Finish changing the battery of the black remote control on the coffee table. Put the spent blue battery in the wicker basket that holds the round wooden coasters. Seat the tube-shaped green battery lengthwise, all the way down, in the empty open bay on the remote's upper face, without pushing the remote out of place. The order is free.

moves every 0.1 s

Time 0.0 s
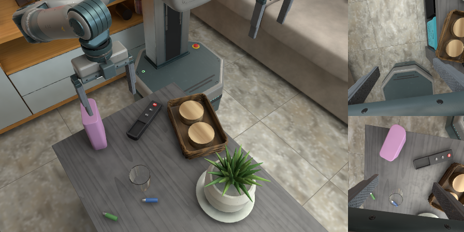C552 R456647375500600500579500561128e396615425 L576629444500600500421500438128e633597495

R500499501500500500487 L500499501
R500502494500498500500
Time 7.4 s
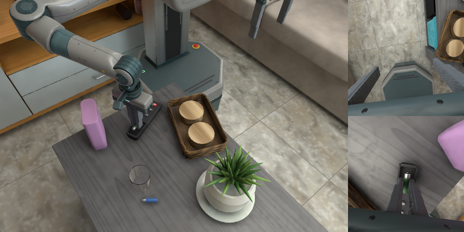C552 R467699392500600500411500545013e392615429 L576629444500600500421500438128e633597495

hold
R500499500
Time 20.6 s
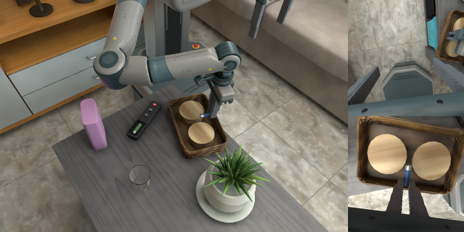C552 R536693402496600499469500595013e455636401 L576629444500600500421500438128e633597495

hold
R501505501
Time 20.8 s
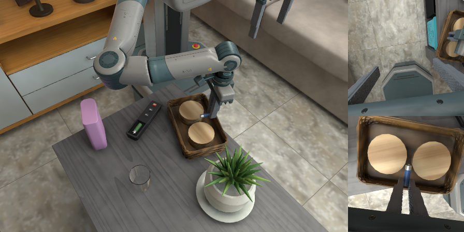C552 R536693402496600499469500595013e455636401 L576629444500600500421500438128e633597495

R501512501
R501522502
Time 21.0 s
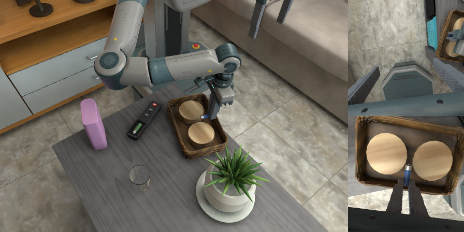C552 R536696402496600499469500595013e455637401 L576629444500600500421500438128e633597495

R501527501
R500528501
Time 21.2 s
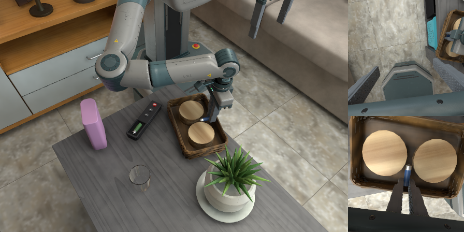C552 R536701403496600499469500595013e455639402 L576629444500600500421500438128e633597495

R500525501
R500518501
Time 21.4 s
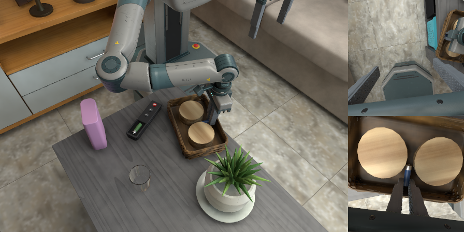C552 R536705403496600499469500595013e455641402 L576629444500600500421500438128e633597495

R500512501
hold
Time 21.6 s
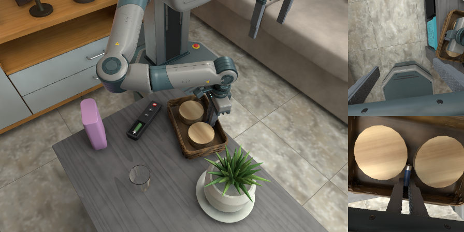C552 R536707403496600499469500595013e454643403 L576629444500600500421500438128e633597495

R500502501500501500514
R500500500500501500505
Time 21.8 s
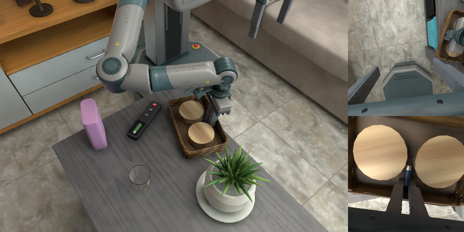C552 R536708403496600499469500595022e454643403 L576629444500600500421500438128e633597495

hold
hold
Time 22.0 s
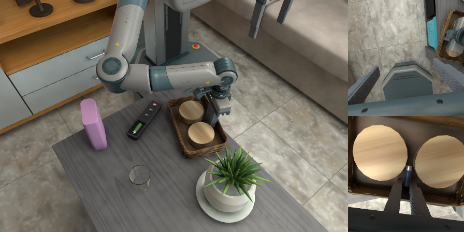C552 R536708403496600499470500595018e454643403 L576629444500600500421500438128e633597495

hold
hold
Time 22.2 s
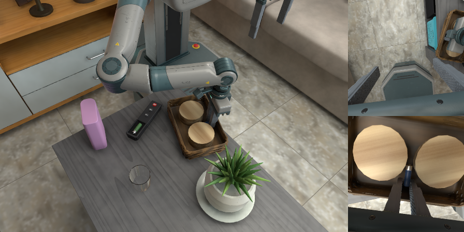C552 R536708402496600499470500595018e454643403 L576629444500600500421500438128e633597495

R500487501
R500476501
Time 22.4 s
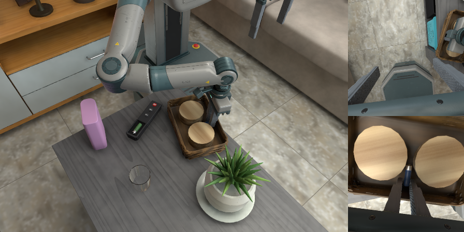C552 R536706402496600499470500595018e454643403 L576629444500600500421500438128e633597495

R500464501
R499459503
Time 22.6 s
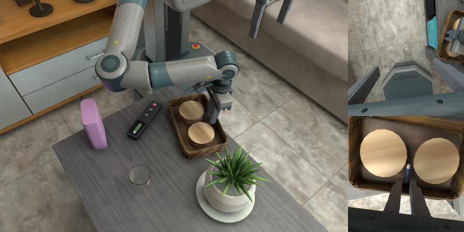C552 R536700403496600499470500595018e455640402 L576629444500600500421500438128e633597495

R494453510e498477494
R489449519500499500500e492467493
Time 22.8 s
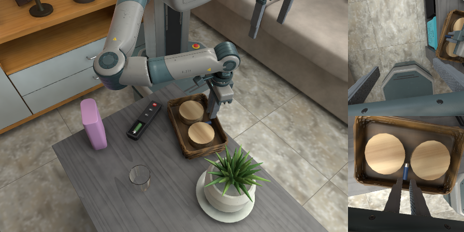C552 R535692404496600499470500595018e454637401 L576629444500600500421500438128e633597495

R486445524500499499500e488460493
R485445524500500499540e488456494
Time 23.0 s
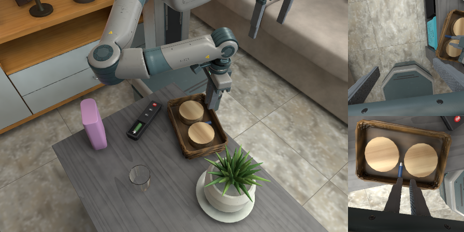C552 R533682408497600498469501595019e452630400 L576629444500600500421500438128e633597495

R488452520501500500540e491461495
R490461516501500500540e493467497
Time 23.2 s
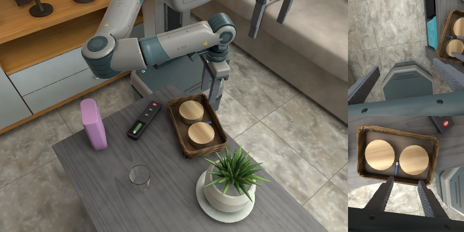C552 R531674411498600498469501595058e450623399 L576629444500600500421500438128e633597495

R494476510501500500540
R497487505501500500540
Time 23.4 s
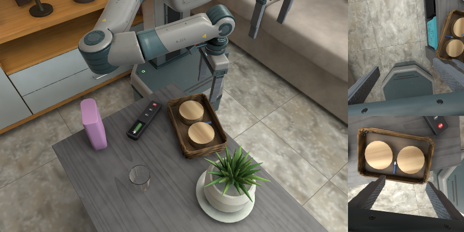C552 R529670413498600498469501595106e449618398 L576629444500600500421500438128e632597495

R499496502501500500532
hold
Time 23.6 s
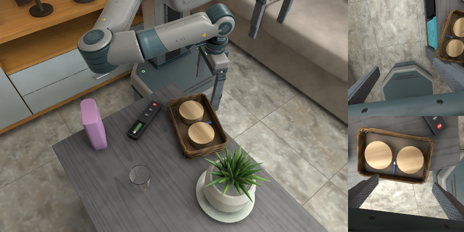C552 R529670413498600499469500595128e449618398 L576629444500600500421500438128e632597495

hold
hold
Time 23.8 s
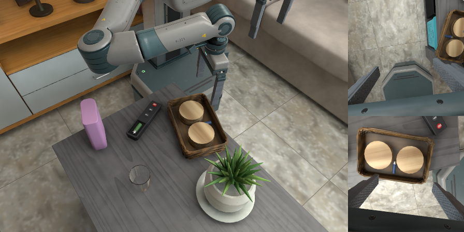C552 R529670413498600499469500595128e449618398 L576629444500600500421500438128e632597495

hold
hold
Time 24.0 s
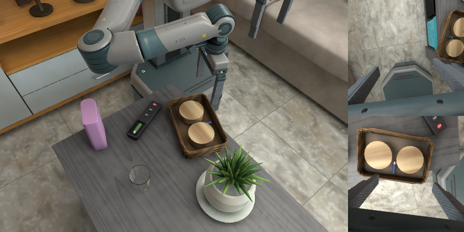C552 R529670413498600499469500595128e449618398 L576629444500600500421500438128e632597495

hold
hold
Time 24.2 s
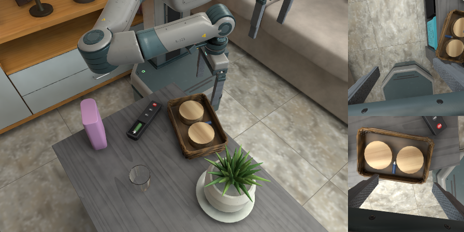C552 R529670413498600499469500595128e449618398 L576629444500600500421500438128e632597495

hold
hold
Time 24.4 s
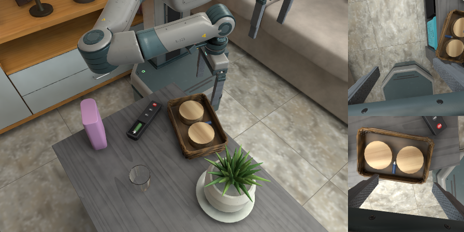C552 R529670413498600499469500595128e449618398 L576629444500600500421500438128e632597495

hold
hold
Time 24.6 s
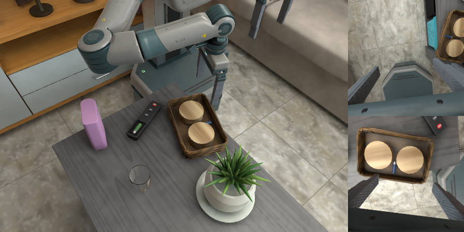C552 R529670413498600499469500595128e449618398 L576629444500600500421500438128e632597495

hold
hold
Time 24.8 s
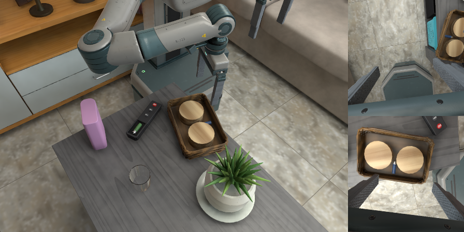C552 R529670413498600499469500595128e449618398 L576629444500600500421500438128e632597495

hold
hold
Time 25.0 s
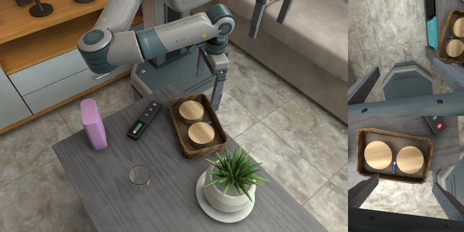C552 R529670413498600499469500595128e449618398 L576629444500600500421500438128e632597495

hold
